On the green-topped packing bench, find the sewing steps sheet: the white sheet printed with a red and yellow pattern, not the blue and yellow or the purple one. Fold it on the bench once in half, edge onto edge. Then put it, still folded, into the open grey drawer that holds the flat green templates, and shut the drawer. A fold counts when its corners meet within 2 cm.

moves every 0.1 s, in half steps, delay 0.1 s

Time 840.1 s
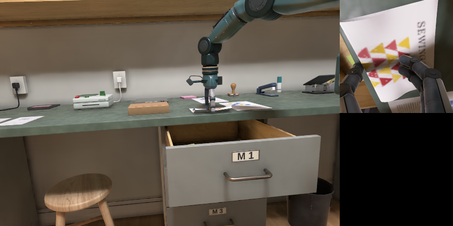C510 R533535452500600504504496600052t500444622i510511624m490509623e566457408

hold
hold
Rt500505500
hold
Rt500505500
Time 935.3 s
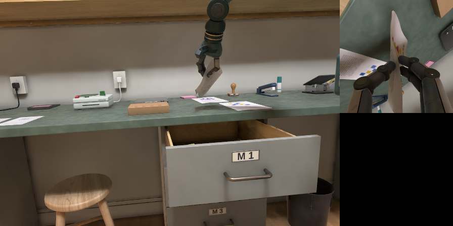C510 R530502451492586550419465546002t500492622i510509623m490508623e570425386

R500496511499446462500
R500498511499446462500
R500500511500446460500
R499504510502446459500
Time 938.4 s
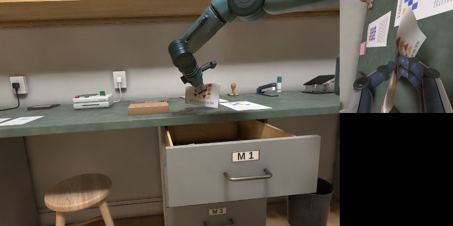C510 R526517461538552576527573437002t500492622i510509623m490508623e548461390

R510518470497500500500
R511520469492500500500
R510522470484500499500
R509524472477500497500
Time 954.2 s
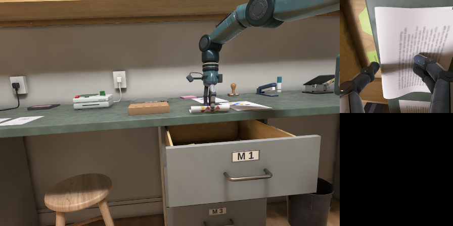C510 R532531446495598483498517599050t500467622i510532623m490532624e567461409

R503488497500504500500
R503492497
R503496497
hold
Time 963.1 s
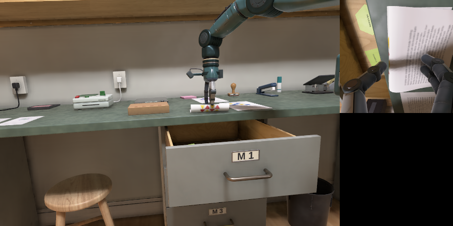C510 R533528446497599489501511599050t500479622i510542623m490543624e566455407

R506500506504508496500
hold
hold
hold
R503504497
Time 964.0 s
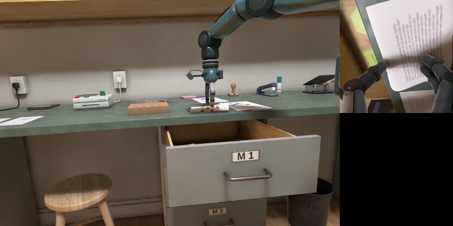C510 R533530447499600491506510599050t500479622i510542623m490543624e566456408

R501506493497500500500
R501506493
R503506494
R503506492499500501500
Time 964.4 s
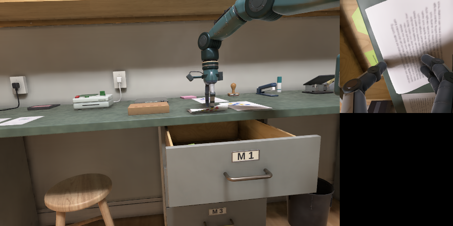C510 R533531446499599489506511599050t500479622i510542623m490543624e566457408

R503506492497500500500
hold
hold
hold
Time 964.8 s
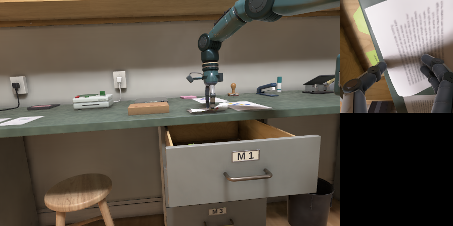C510 R533532445499599488506512599050t500479622i510542623m490543624e566458408

R503502497504500501500
R503504494507500501500
R503504492508500500500
R503504494510500499500
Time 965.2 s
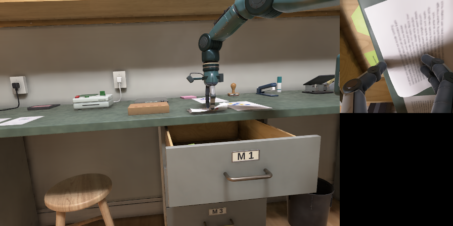C510 R533532445499600492506508599050t500479622i510542623m490543624e565454406

R501504496508500500500
R501504496508500500500
R503502494508500500500
R503502494508500500500
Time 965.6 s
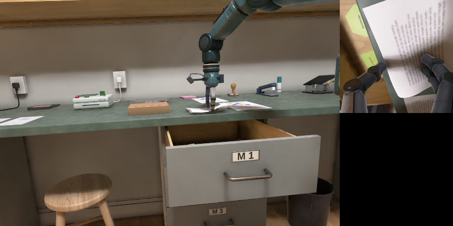C510 R533533444499600498506502600050t500479622i510542623m490543624e565451405

R501502496
hold
hold
hold
R501502499504500499500
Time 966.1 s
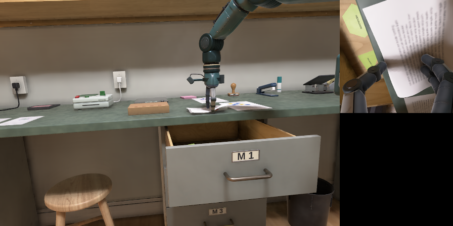C510 R533533444499600501506499600050t500479622i510542623m490543624e564449403

R501504499507500499500
R503504497508500500500
R503504497508500500500
R503504497508500500500
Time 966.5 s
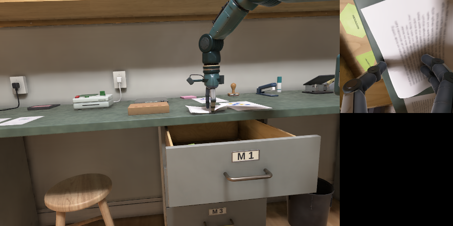C510 R533534444500600505506495600050t500479622i510542623m490543624e564448402

R503504497508500500500
hold
hold
hold
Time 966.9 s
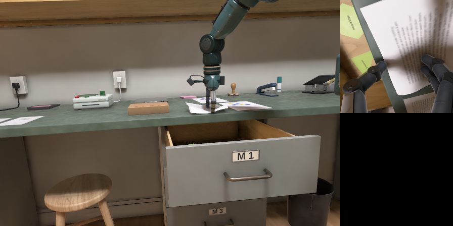C510 R533534444500599510506490599050t500479622i510542623m490543624e563447401

hold
Rt500499499
R503502500
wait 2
Rt500500501
hold
Rt500501501
R501502499501494499500
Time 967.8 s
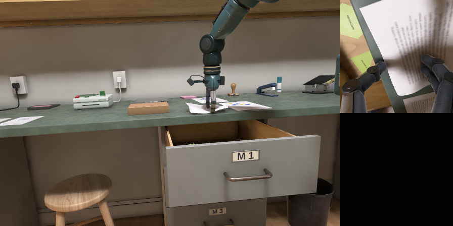C510 R533534444500599510506490599050t500478622i510542623m490543624e563447401

R499502499501488499500t500501500
R499502499500486500500
R500502500501484501500t500501500
R500502500503484500500
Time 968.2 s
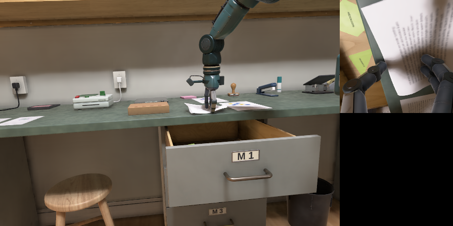C510 R532534444500599510498490599050t500479622i510542623m490543624e563447401

R500502497501486499500
R499502499500486500500t500500499
R499502499500486500500t500499499
Rt500497499
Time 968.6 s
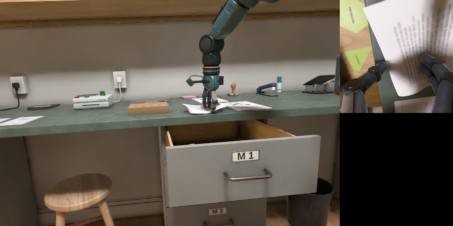C510 R532534444499599511486489598049t500480622i510542623m490543624e563447401

Rt500497500
R503500497501498501500t500497501
Rt500499502
Rt500500502
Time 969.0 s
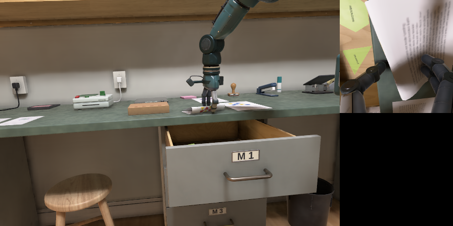C510 R532534444498599511483488598051t500477622i510542623m490543624e563446401

Rt500502502
Rt500502502
Rt500503501
Rt500502499
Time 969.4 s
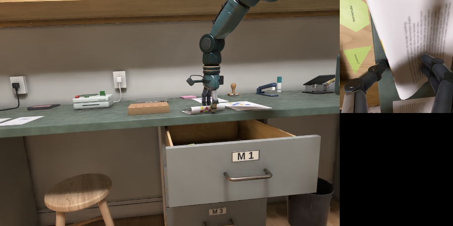C510 R532534444498599511483489598050t500479624i510542623m490543624e563446401

Rt500501497
Rt500499496
R501504501t500497496
Rt500497499
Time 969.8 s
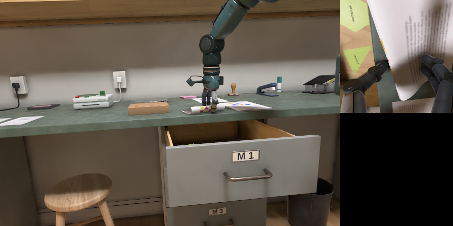C510 R532535444498599511483489598049t500480621i510542623m490543624e563447401

R501502499501500499500t500499502
hold
Rt500501503
Rt500501503
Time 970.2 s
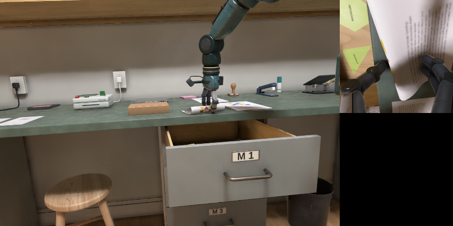C510 R532534444499599512483488598050t500478621i510542623m490543624e563447401

Rt500501503
R501502501
R501500501t500500501
R501496499t500499499
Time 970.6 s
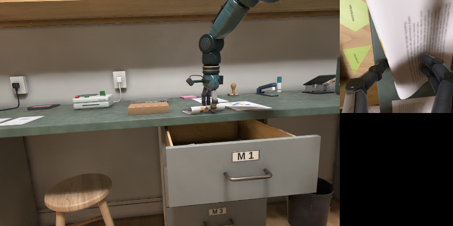C510 R532534444499599511483489598050t500479624i510542623m490543624e563447401

R501492499t500499497
R503488497
R503488497t500499499
hold
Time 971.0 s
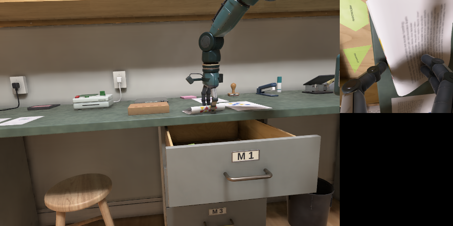C510 R532532445499599512483488598050t500478622i510542623m490543624e564445400

Rt500500501
hold
Rt500501500
hold
R503498497499500501500
R503490500494496500500
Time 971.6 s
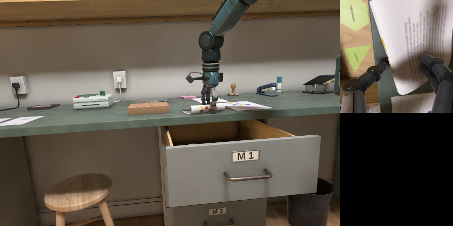C510 R532531445499599512483488598050t500478622i510542623m490543624e564445400

R501482501490488499500
R500478503489464497500
R500480503492440497500
R500486503494422497500
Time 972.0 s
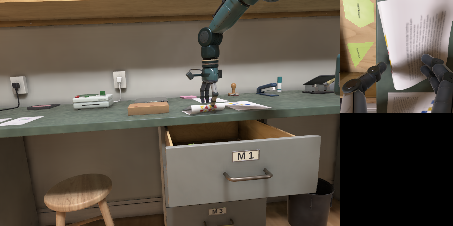C510 R531528445499600505470495595050t500479622i510543623m490543624e565446402

R500492503494412497500
R499494501497410497500
R500496500499408499500
R501498499499408499500
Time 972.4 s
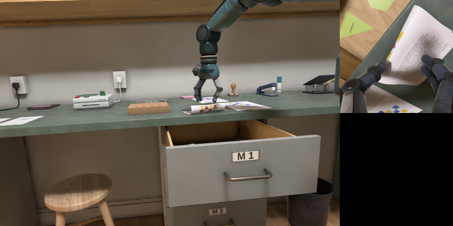C510 R531525446500600501419499558050t500479622i510543623m490543624e566448404

R501500499500408500500
R501500499500408500500
R504500499500408500500
R503500497500408500500
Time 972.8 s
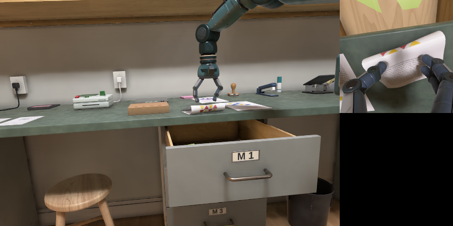C510 R531525446500600500400500491050t500479622i510543623m490543624e567450405

R501500499500408500500
R501502499500408500500
R501502499499408501500
R503500500497408500500
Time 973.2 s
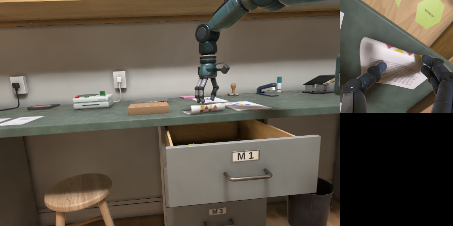C510 R530525446500600500437500423050t500479622i510543623m490543624e568451406

R500502500497408500500
R500502500497408500500
R500502500499412501500
R501502501499428501500
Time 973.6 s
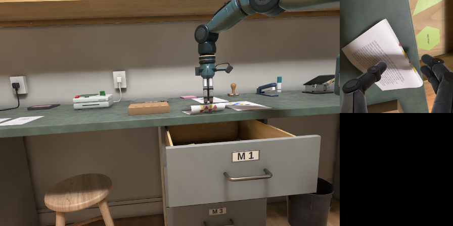C510 R530525447501600498493498400050t500479622i510543623m490543624e568454407

R503502500499450501500
R503502497500476500500
R503500497500494500500
hold
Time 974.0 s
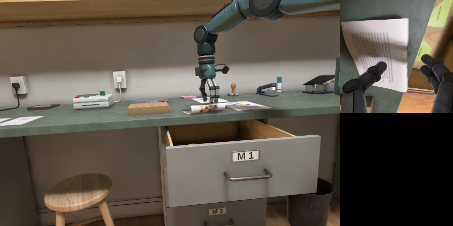C510 R530525447501600497532497405050t500479622i510543623m490543624e568457408

hold
Rt500489500i500491500m500490499
Rt500477500i500481500m500480500
Rt500479500i500482500m500481500
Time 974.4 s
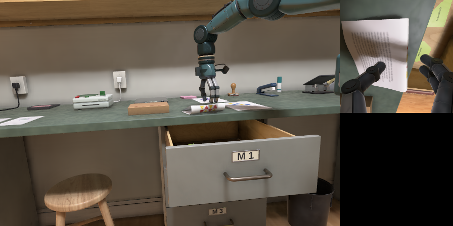C510 R530525447501600497532497405051t500474622i510539623m490539623e568457408

Ri500485500m500486500
Ri500492500
hold
hold
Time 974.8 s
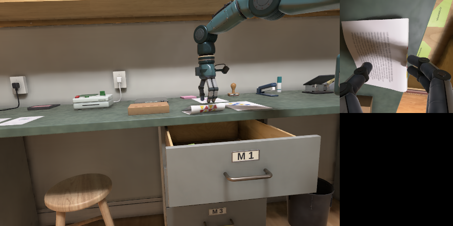C510 R530525447501600497532497405051t500456622i510521623m490522623e568457408

hold
hold
Rt500503500m500498500
hold
hold
Rt500501500
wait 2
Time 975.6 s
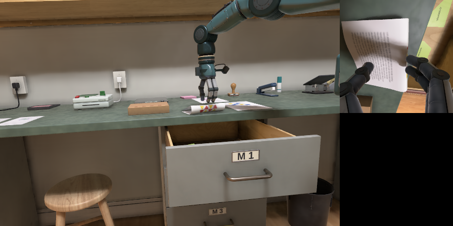C510 R530525447501600497532497405047t500459622i510521623m490520623e568457408

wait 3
R504504499497498500500
R503510500493496501500
R501512501492498503500
R503510500492498503500
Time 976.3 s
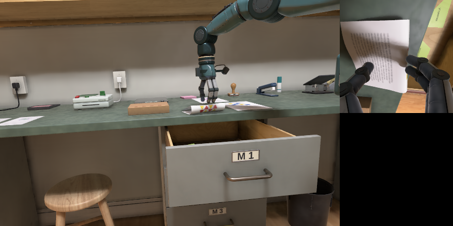C510 R530526447501600494534494406047t500459622i510521623m490520623e568459408

R504506499
hold
R503500497500500500500
hold
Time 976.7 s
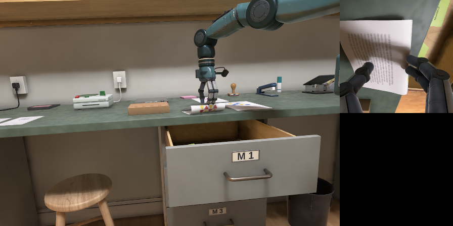C510 R530528448500600490534491407047t500459622i510521623m490520623e567464409

hold
hold
R504500496
R504502496
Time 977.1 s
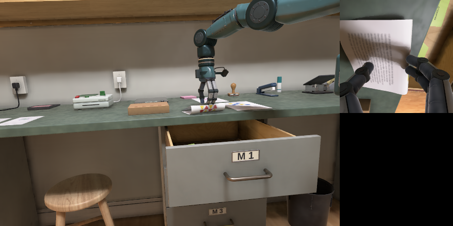C510 R530528448500600490534491407047t500459622i510521623m490520623e567464409

R503506497
R503508497497500500500
R503508494
R504508493499500499500
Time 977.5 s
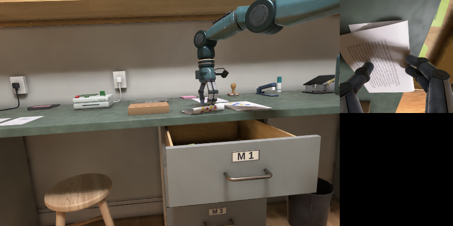C510 R530529448500599489534489407047t500459622i510521623m490520623e567466410

R507506493499500499500
R506506492
R504506493497500500500
R506506492
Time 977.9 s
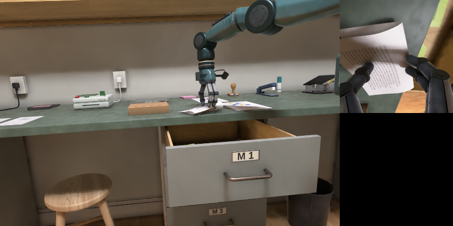C510 R530530447501599488534488407047t500459622i510521623m490520623e566467409

R504508490
hold
R504502496
hold
